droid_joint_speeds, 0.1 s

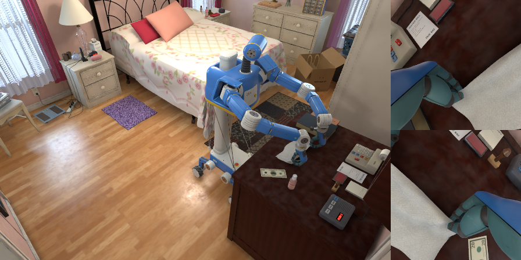R joints 84 48 -91 76 95 -69 44, 617 -163 865, -52 0 -85, 85 -1 -52, 0, tips 16 40 123, 20 55 125, 4 55 124. L joints 72 29 -62 64 71 -87 46, 628 54 865, -53 0 -85, -85 0 53, 0, tips 16 -42 123, 21 -55 125, 4 -54 124. Torso joints 568. Base. Camera 1011 -1387 2121, -55 51 -66, 69 72 -2

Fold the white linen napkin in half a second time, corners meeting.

[-0.04, -0.49, 0.10, -1.03, 0.46, -0.69, -0.64, 1.00, 0.000, 0.000, 0.000, 0.000, 0.000, 0.000, 0.000, 0.000, 0.000, 0.23, -0.45, 0.09, -1.18, 0.34, -0.32, -0.65, 1.00, 0.000, 0.000, 0.000, 0.000, 0.000, 0.000, 0.000, 0.000, 0.000, 0.000, 0.000, 0.000, 0.00]
